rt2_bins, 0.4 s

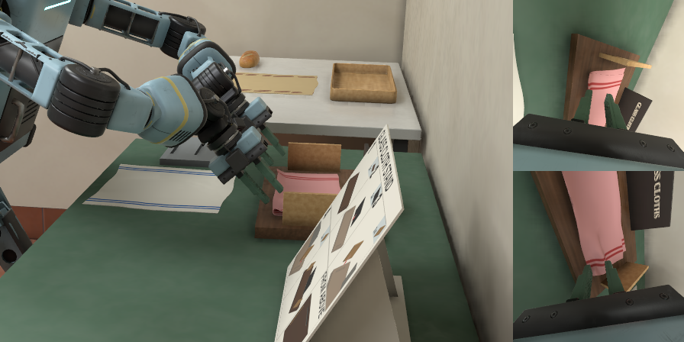R 608 -154 66, 67 2 -74, 74 2 67, 24. L 600 80 76, 67 0 -74, 74 2 67, 24. Base. Camera 703 -1733 579, -7 96 -29, 100 9 3

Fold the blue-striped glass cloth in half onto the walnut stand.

0 105 132 180 128 139 128 147 105 132 179 128 138 128 149 128 128 128
